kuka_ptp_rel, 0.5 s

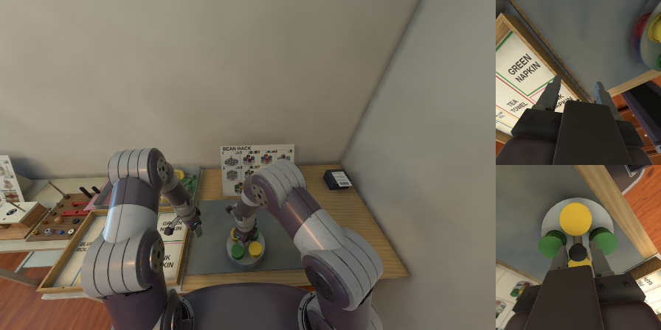R joints -33 24 38 99 -1 19 158, 348 0 125, 0 0 -100, -83 55 0, 44. L joints 6 27 29 107 0 17 -49, 393 225 133, 0 0 -100, -69 -73 0, 64. Torso joints 803. Base. Camera 25 -1 864, 72 -2 -69, -3 -100 0

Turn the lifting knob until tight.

R: PTP_REL {A1 -0.02, A2 -0.33, A3 -0.43, A4 0.44, A5 -0.41, A6 0.16, A7 -57.49}
